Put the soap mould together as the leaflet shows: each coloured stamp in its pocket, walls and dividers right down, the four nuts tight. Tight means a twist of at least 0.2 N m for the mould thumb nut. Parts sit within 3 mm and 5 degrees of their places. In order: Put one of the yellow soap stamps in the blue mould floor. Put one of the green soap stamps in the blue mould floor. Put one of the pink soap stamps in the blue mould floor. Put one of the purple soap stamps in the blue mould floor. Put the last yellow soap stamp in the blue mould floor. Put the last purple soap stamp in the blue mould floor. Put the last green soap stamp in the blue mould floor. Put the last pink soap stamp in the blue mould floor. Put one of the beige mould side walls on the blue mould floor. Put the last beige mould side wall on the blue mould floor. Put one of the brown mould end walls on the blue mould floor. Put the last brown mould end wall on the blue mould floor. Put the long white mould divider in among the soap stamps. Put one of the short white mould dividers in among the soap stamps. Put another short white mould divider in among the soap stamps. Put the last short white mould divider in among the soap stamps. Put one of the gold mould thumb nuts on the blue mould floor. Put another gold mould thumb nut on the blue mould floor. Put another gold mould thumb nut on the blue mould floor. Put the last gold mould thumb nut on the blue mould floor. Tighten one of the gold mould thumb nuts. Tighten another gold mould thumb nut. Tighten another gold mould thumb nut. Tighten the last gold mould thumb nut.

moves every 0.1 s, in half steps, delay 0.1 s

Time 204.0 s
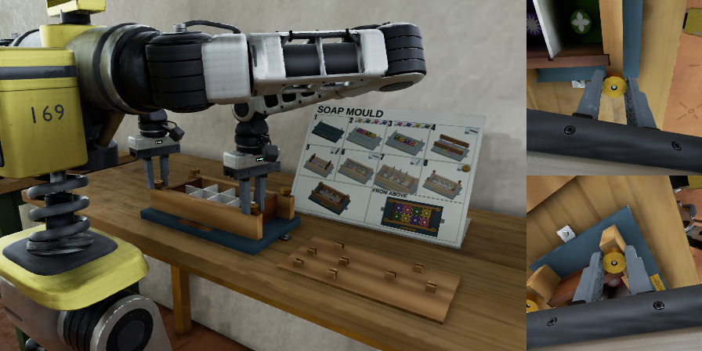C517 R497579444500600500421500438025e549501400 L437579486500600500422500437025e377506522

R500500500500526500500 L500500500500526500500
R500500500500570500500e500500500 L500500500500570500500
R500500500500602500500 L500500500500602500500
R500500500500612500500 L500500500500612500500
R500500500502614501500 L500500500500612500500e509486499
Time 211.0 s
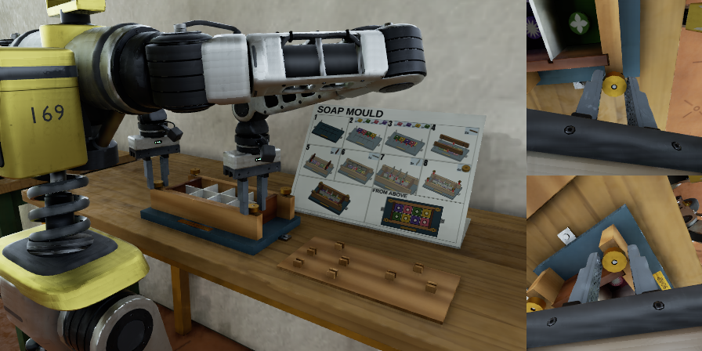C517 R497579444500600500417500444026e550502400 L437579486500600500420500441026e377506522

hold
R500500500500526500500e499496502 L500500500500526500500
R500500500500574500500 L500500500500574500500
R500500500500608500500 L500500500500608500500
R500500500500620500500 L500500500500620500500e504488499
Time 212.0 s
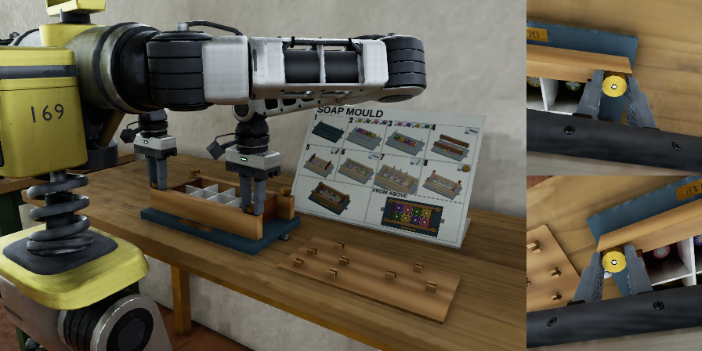C517 R497579444500600500434500576026e550505398 L437579486500600500432500573026e378503522

R500500500500620500500 L500500500500622500500
R500500500500622500500e501508496 L500500500500622500500e509486499
R500500500500622500500 L500500500500620500500
R500500500500622500500 L500500500500620500500
R500500500500622500500 L500500500500622500500e502486501
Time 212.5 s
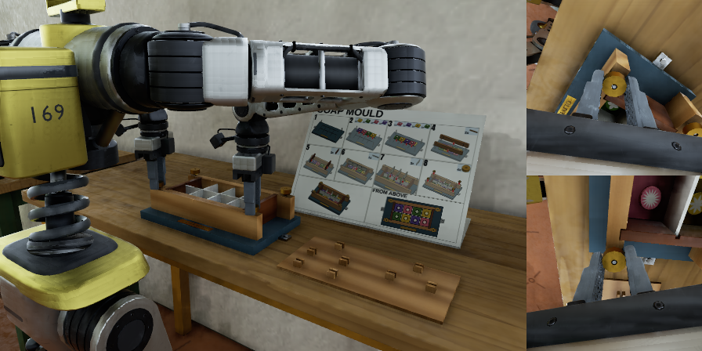C517 R497579444500600500548500588026e550509397 L437579486500600500545500589026e380499522

R501500498500620500500 L500500500500622500500
R501500498500620500500e499506497 L500500500501622498500
R500500500500622500500 L500500500501622498500
R500500500500622500500 L500500500500622500500e509484499
R500498500500622500500 L500500500500620500500
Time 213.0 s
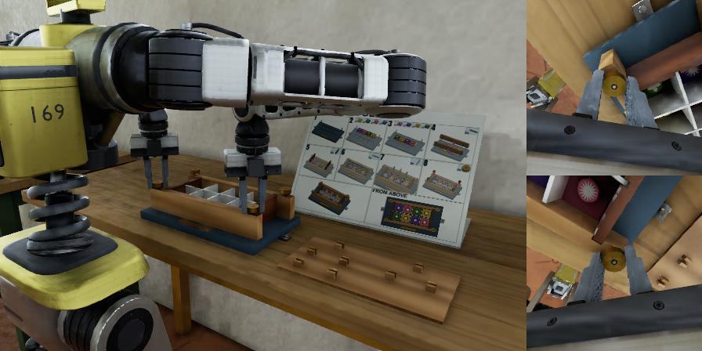C517 R497579444500600500600500496025e550512396 L437579486500600500600500499026e382495521

R500498500500620500500 L500500500500620500500
R500498500500620500500 L500500500500622500500
R500498500500622500500e499508497 L500498500500622500500e505484498
R500498500500622500500 L500498500500622500500
R500498500500622500500 L500498500500622500500
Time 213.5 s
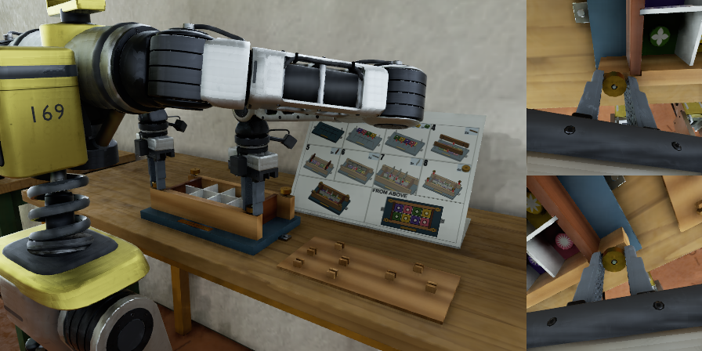C517 R497579444500600500541500409025e550515395 L437579486500600500544500410026e383492521

R500498500500622500500 L500498500500620500500e505486498
R500498500500620500500e499508497 L500498500500620500500
R500498500500594500500 L500498500500596500500
R500498500500548500500 L500498500500548500500
hold
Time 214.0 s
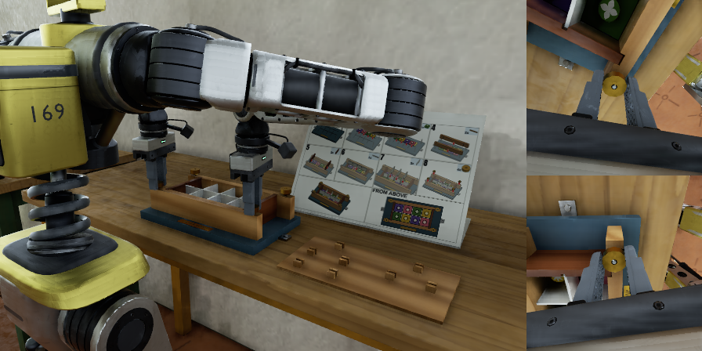C517 R497579444500600500458500409025e549518395 L437579486500600500461500408026e385490521

L500498500500502500500
hold
hold
R500498500500500500514 L500498500500500500515
R500498500500500500509 L500498500500500500508
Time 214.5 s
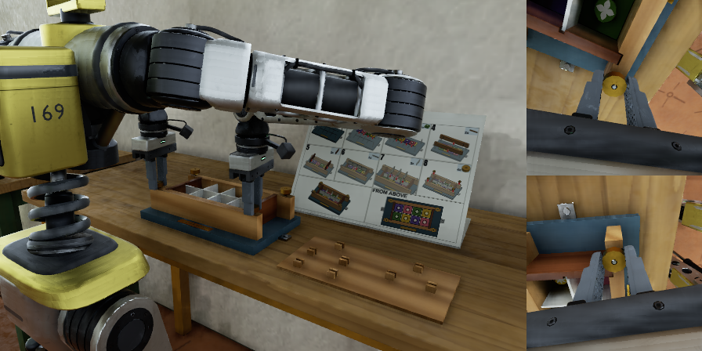C517 R497579444500600500456500410030e549518395 L437579486500600500459500409031e385490521

hold
hold
R501502498500474500500 L500500500500472500500
R501500498500426500500 L500500500500426500500
R500500500500392500500 L500500500500392500500e493510502
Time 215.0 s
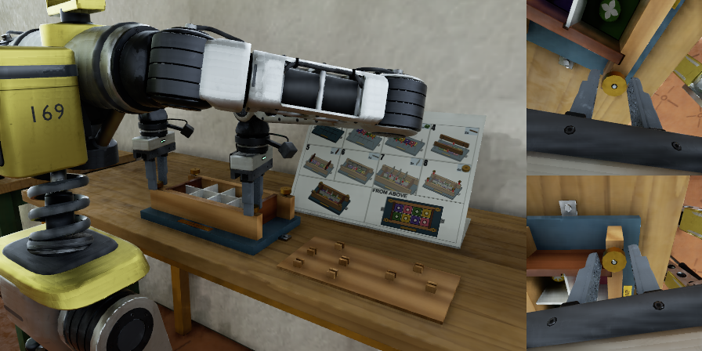C517 R497579444500600500469500405034e549518394 L437579486500600500473500404034e384490521

R500500500500380500500e502480505 L500502500500380500500
R500500500500378500500 L500500500500380500500
R500500500500378500500 L500500500500380500500
R500500500500380500500 L500500500500378500500e493510502
R500500500500380500500 L498500499500378500500
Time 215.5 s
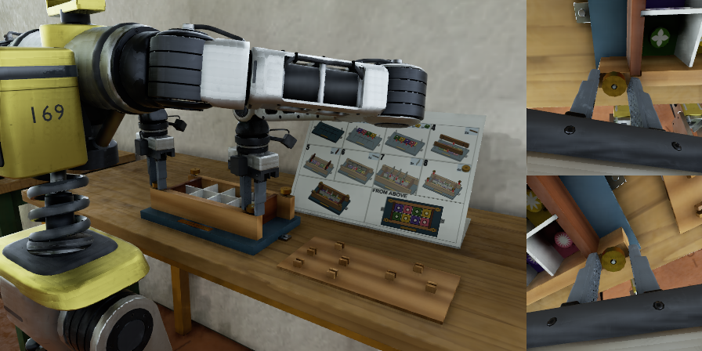C517 R497579444500600500570500429034e550515395 L437579486500600500572500431034e383493521

R500500500500380500500e500482506 L501500498500380500500
R500500500500378500500 L501500498500380500500
R500500500500378500500 L500500500500378500500e493508502
R500500500500380500500 L500500500500378500500
R500498500500380500500 L500500500500380500500
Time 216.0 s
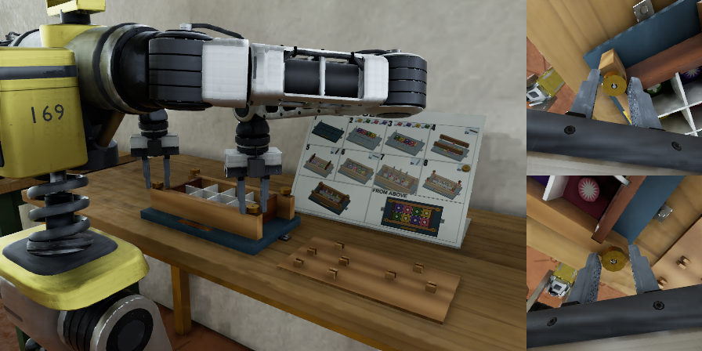C517 R497579444500600500595500531034e550511396 L437579486500600500594500534034e381496522

R500500500500378500500 L500500500500380500500e496510501
R500500500500378500500 L500500500500378500500
R500500500500380500500e500482506 L500500500500378500500
R500500500501380498500 L500500500500380500500
R500500500501378498500 L500500500502380501500e495510502
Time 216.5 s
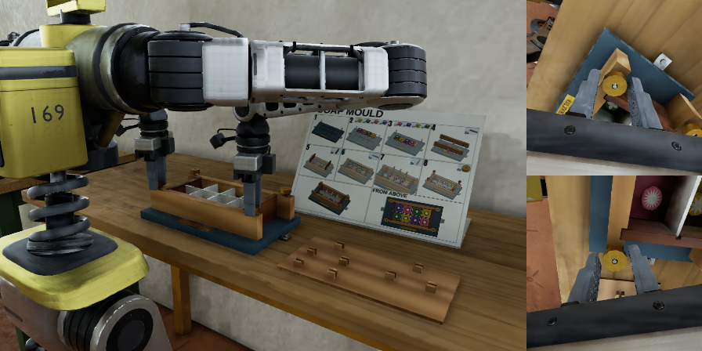C517 R497579444500600500515500599034e550508397 L437579486500600499512501599034e380499522

R500500500500378500500 L500500500502378501500
R500500500500380500500 L500500500500378500500e496506501
R500500500500380500500 L500500500500378500500
R500498500500378500500 L500500500500380500500
R500500500500378500500e498482506 L500502500500380500500
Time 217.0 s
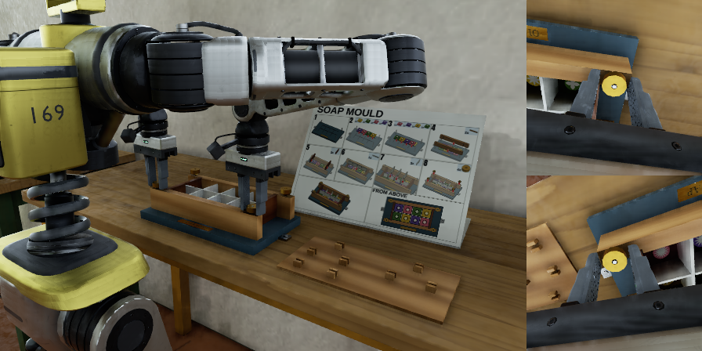C517 R497579444500600500412500548034e550505398 L437579486500600500411500545034e378503522

R500500500500380500500 L500500500500380500500e498510499
R500500500500380500500 L500500500500378500500
R500500500500378500500 L500500500500378500500
R500500500500404500500 L500502500500406500500e496510501
R499500502500452500500 L500500500500452500500
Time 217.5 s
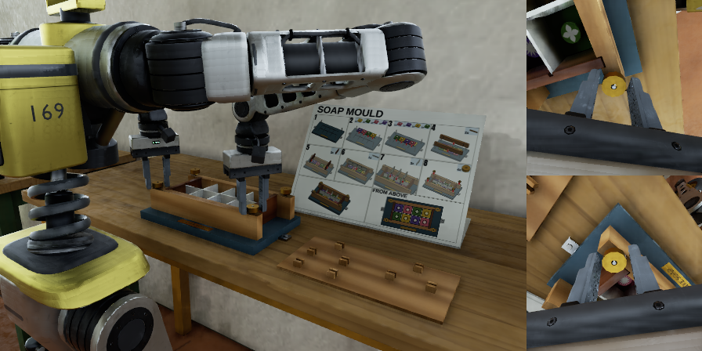C517 R497579444500600500411500454034e550501400 L437579486500600500413500451034e377506522

R500500500500488500466 L500498500500486500466
hold
L500500500
hold
R500500500500526500500 L500500500500528500500
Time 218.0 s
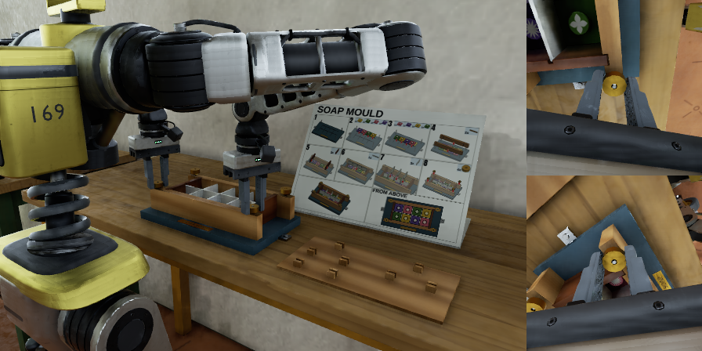C517 R497579444500600500417500444026e549501400 L437579486500600500419500441026e377506522

R500500500500574500500 L500500500500574500500
R500500500500608500500 L500500500500608500500e509486499
R500500500500620500500 L500500500500620500500
R500500500500622500500 L500500500500622500500
R500500500500622500500e502508494 L500500500500622500500e509486499
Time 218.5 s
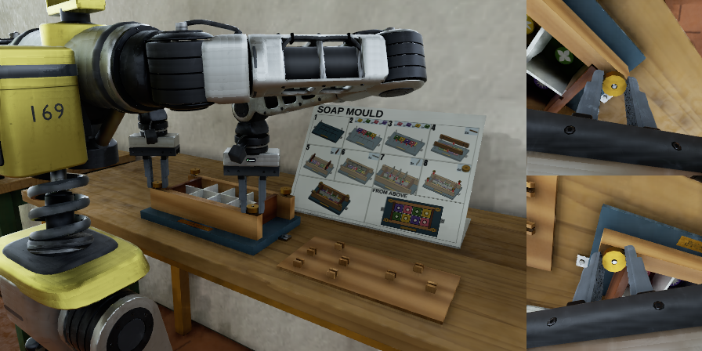C517 R497579444500600500402500519026e550503399 L437579486500600500401500516026e378504522

R500500500500620500500 L500500500500620500500
R500500500500620500500 L500500500500620500500
R500498500500622500500 L500500500500622500500e506484500
R500498500500622500500 L500500500500622500500
R500498500500620500500e501508496 L500500500500622500500
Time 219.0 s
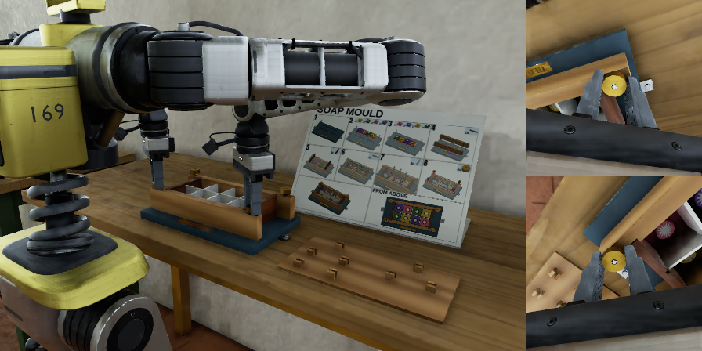C517 R497579444500600500473500596026e550507398 L437579486500600500470500595026e379501522

R500498500500620500500 L500500500500620500500
R500498500500622500500 L500500500500620500500e502486501
R500498500500622500500 L500500500500622500500
R500498500500622500500e501504496 L500500500500622500500
R500498500500622500500 L500500500500622500500
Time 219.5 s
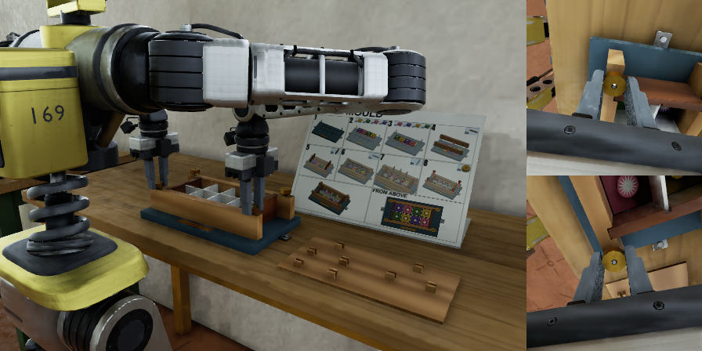C517 R497579444500600500581500558026e550510397 L437579486500600500579500561026e381497522

R500498500500620500500 L500500500500622500500e504486499
R500498500500620500500 L500500500500620500500
R500498500500622500500 L500500500500620500500e504486499
R500498500500622500500 L500500500500622500500
R500498500500622500500 L500500500500622500500e507486498
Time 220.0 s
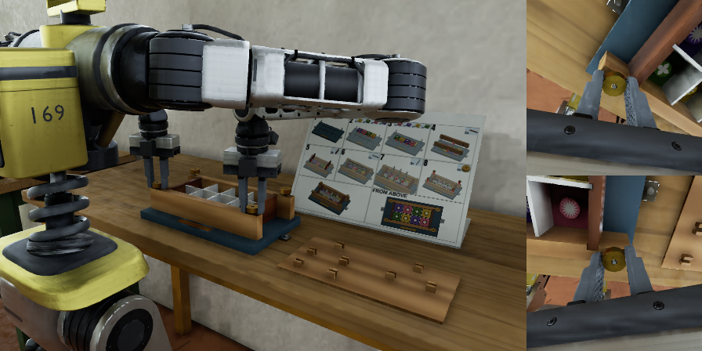C517 R497579444500600500593500463026e550513396 L437579486500600500594500467026e382495521

R500498500500620500500 L500500500500620500500
R500498500500620500500e499508497 L500500500500620500500
R500498500500622500500 L500500500500622500500
R500498500500622500500 L500498500500622500500
R500498500500620500500 L500498500500622500500e505484498
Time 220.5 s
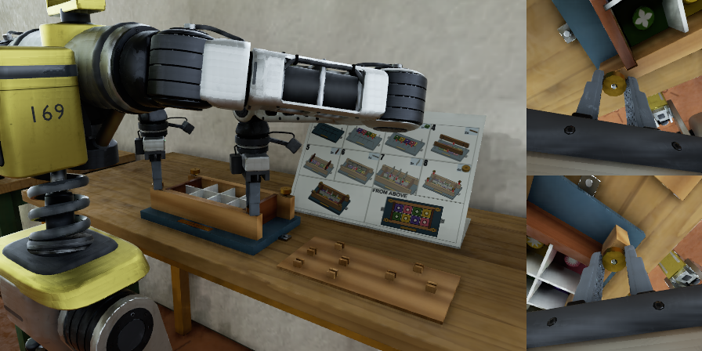C517 R497579444500600500509500400026e550516395 L437579486500600500512500401026e383492521

R500498500500594500500 L500498500500594500500
R500498500500548500500 L500498500500548500500
hold
hold
hold
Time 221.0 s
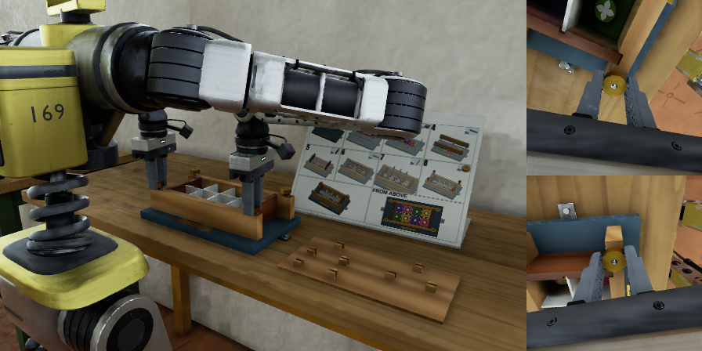C517 R497579444500600500457500410026e549519394 L437579486500600500459500409026e384490521

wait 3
L500496500
hold
hold
R500498500498500499515 L500496500500500500514
R500498500498500499509 L500496500500500500508
R501498498500500500500
hold
R498500499500478500500e501492504 L500502500500480500500
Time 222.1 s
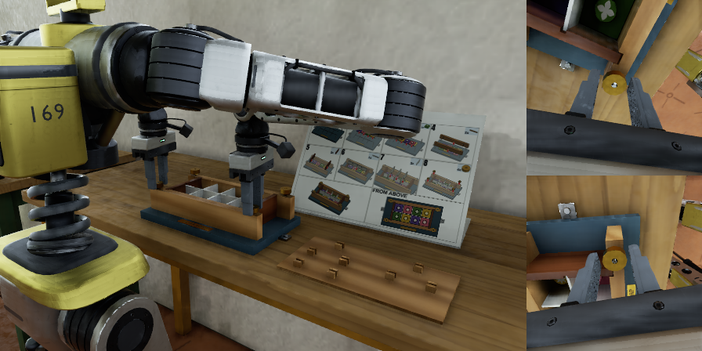C517 R497579444500600500456500410035e549519394 L437579486500600500459500409034e384489521

R498502499500436500500 L500502500500442500500
R500500500500404500500 L500500500500414500500
R500500500500394500500 L500500500500406500500e497504501
R500500500500392500500 L498500499500406500500
R500500500500392500500e500484506 L500500500500404500500
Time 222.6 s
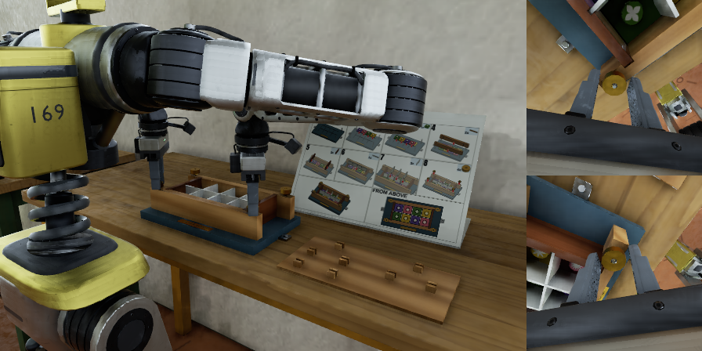C517 R497579444500600500515500401035e550516395 L437579486500600500511500401034e384491521

R500500500500394500500 L501500498498404499500
R500500500498394499500 L500500500498404499500
R500500500498392499500 L500500500500406500500e497504501
R500500500500392500500 L500500500500406500500
R500500500500394500500 L500500500500406500500
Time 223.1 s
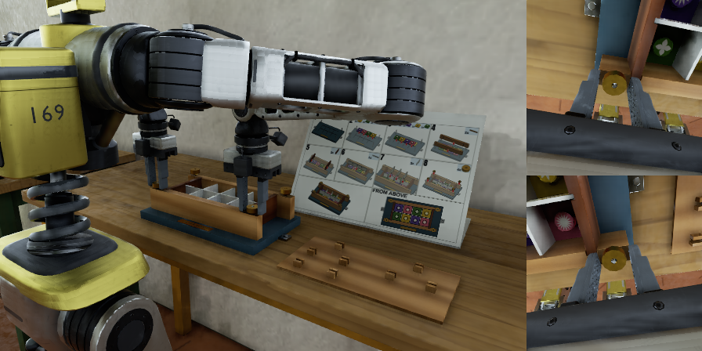C517 R497579444500600500590500457035e550513396 L437579486500600500583500445034e382493521

R500500500500394500500e501484504 L500500500500404500500
R500500500500392500500 L500500500500404500500
R502498501500392500500 L500500500500404500500e497502501
R501500498500392500500 L500500500500406500500
R500500500500394500500 L500500500500406500500
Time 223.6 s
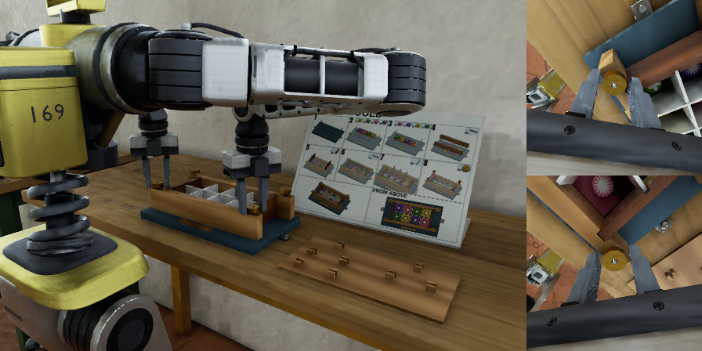C517 R497579444500600500580500560035e550509397 L437579486500600500593500537034e381496522

R500500500500394500500 L500500500500404500500
R500500500500392500500e497486508 L500500500500404500500
R500500500500392500500 L500500500500406500500e496506501
R500500500500392500500 L500500500500406500500
R500498500500394500500 L500498500500404500500
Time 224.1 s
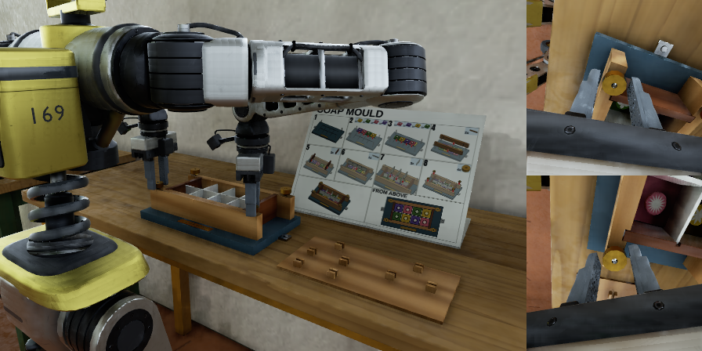C517 R497579444500600500505500600035e550507398 L437579486500600500540500592034e380498522

R500500500500394500500 L500500500500404500500e496510501
R500500500500392500500 L500500500500406500500
R500500500500392500500 L500500500500406500500e496506501
R500500500500416500500 L500500500500426500500
R500500500500458500500 L500500500500462500500
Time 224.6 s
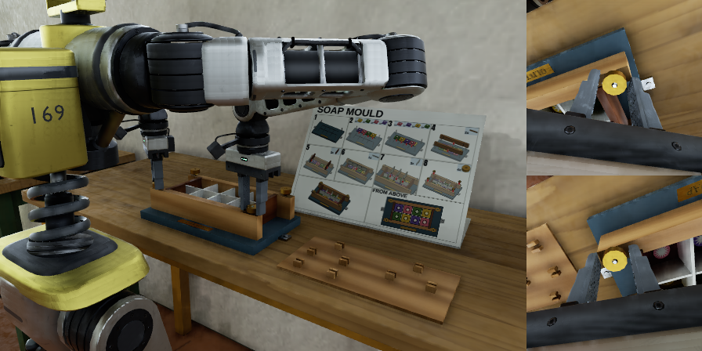C517 R497579444500600500420500559035e550505398 L437579486500600500456500590034e379501522

hold
hold
R500500500500502500466 L500500500500500500466
hold
hold
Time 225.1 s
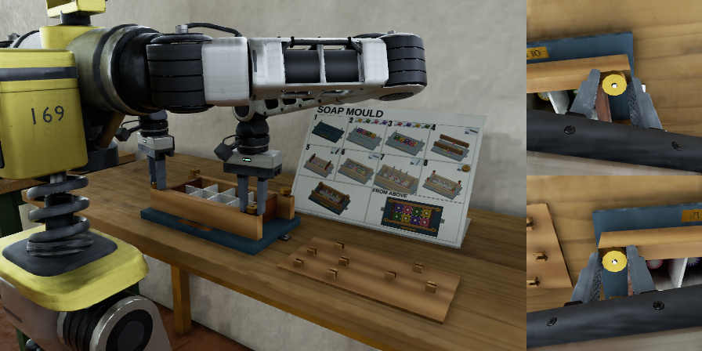C517 R497579444500600500410500544026e550505398 L437579486500600500441500581026e379501522

hold
R500500500500506500500 L500500500500508500500
R500500500500544500500e499494502 L500500500500540500500
R500500500500584500500 L500500500500574500500
R500500500500604500500 L500500500500592500500
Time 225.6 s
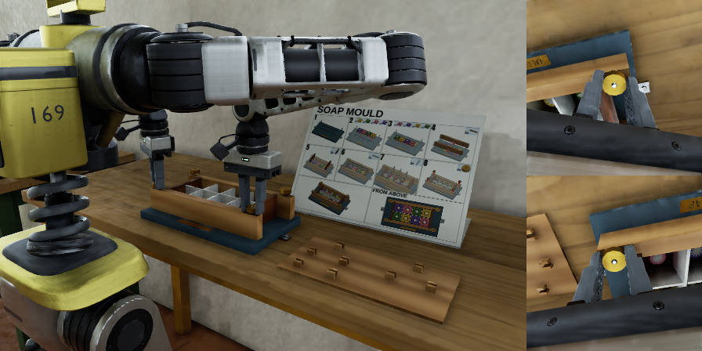C517 R497579444500600500422500562026e550504399 L437579486500600500458500591025e379501522

R502500501500608500500 L500500500500596500500e504488499
R502500501500610500500 L500500500500596500500
R502500501500610500500 L500500500500596500500
R502500501500610500500 L500500500500596500500e504488499
R503500499498608499500e501504498 L500500500500596500500
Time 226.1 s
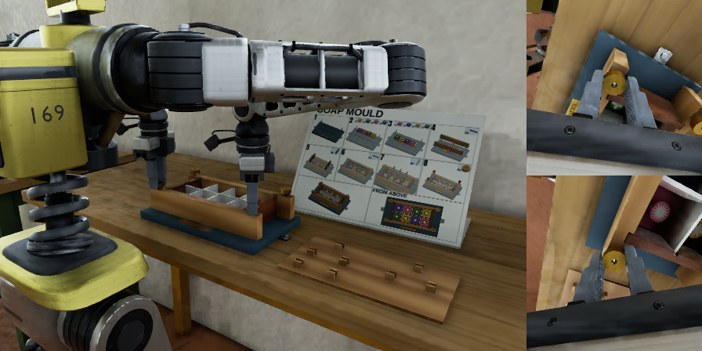C517 R497579444500600500509500600026e550508397 L437579486500600500542500591025e380498522

R501500498498608499500 L500500500500596500500
R501500498500610500500 L500500500500596500500
R501500498500610500500 L500500500500596500500
R501500498498610499500 L500500500500596500500e504488499
R501500498498608499500 L500500500500596500500
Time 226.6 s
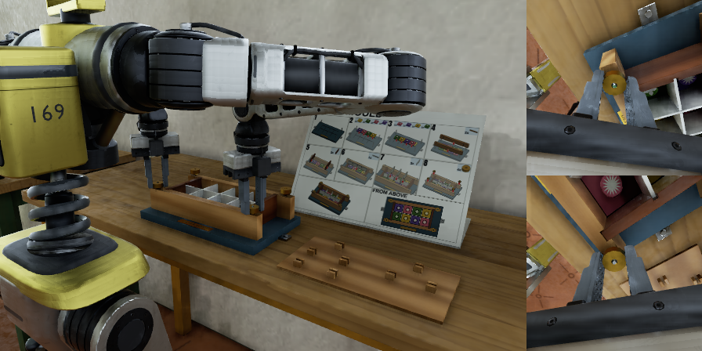C517 R497579444500600500588500547026e550510397 L437579486500600500597500525025e381496522

R501500498500608500500e501504496 L500500500500596500500
R501498498500610500500 L500500500500596500500
R501498498500610500500 L500500500500596500500
R501498498500610500500 L500500500500596500500e507486498
R501498498500610500500 L501500498500598500500
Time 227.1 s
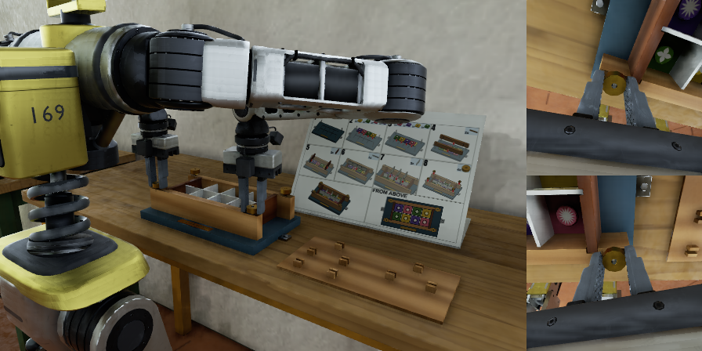C517 R497579444500600500588500452026e550513396 L437579486500600500582500443025e382494521

R500500500500612500500 L500500500500598500500
R502500501500604500500e498508499 L500500500500594500500
R502500501500566500500 L500500500500560500500
R500500500500528500500 L500500500500524500500
hold
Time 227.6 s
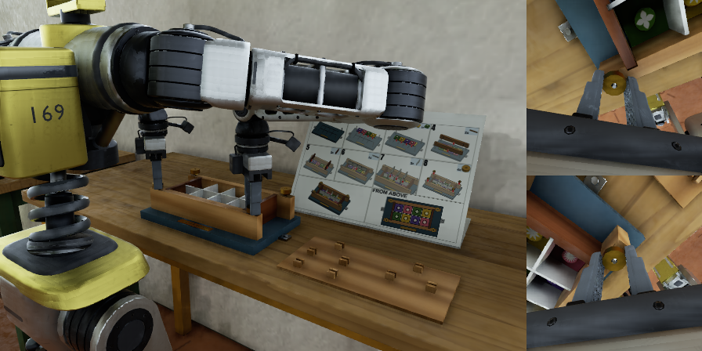C517 R497579444500600500528500404026e550515395 L437579486500600500526500403025e383491521

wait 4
R498502499
hold
hold
R498502499500520500500 L500502500500518500500
R498502499500536500500 L500502500500534500500
R500502500500530500500 L500500500500528500500
L500500500500514500500
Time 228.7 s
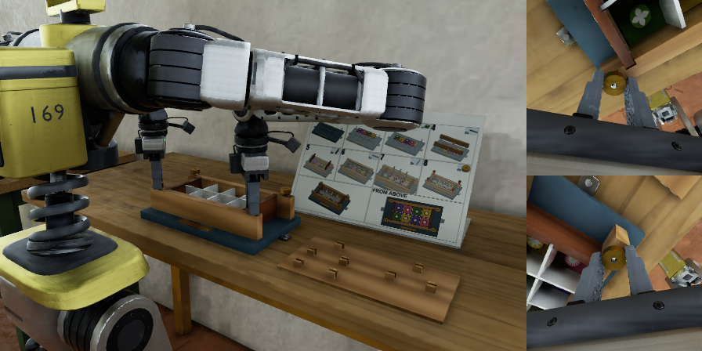C517 R497579444500600500515500401026e550516395 L437579486500600500514500401025e383491521

hold
hold
R501502498500520500500 L500500500500524500500
R501502498500536500500 L500500500500540500500e505490498
R501502498500528500500 L500500500500530500500
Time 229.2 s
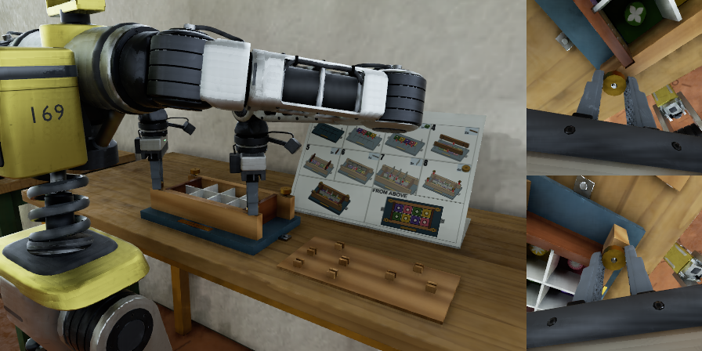C517 R497579444500600500505500400026e550517395 L437579486500600500504500400026e383491521

hold
hold
R501502498498520499500 L500500500500522500500
R501502498498538499500 L500500500500538500500
R501502498500530500500 L500500500500530500500
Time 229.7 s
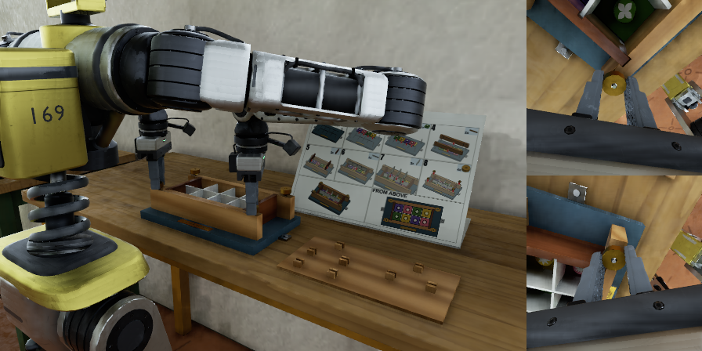C517 R497579444500600500489500401025e550517395 L437579486500600500486500401026e384490521

R501502498500514500500
hold
hold
R501502498499502502515 L500500500500500500514
R501502498499502502513 L500500500500500500512
